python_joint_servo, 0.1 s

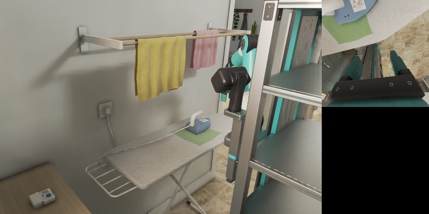R joints 42 11 120 -1 49 -37, 502 -338 1122, 1 0 -100, -8 -100 0, 70. Torso joints 749. Camera -253 935 1627, 68 -63 -37, -68 -74 2
arm.servo_j([0.726, 0.190, 2.094, -0.013, 0.848, -0.639])
arm.gripper.move(0.070)
torso.move(0.749)

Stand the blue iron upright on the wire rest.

arm.servo_j([0.680, 0.194, 2.102, -0.046, 0.799, -0.369])
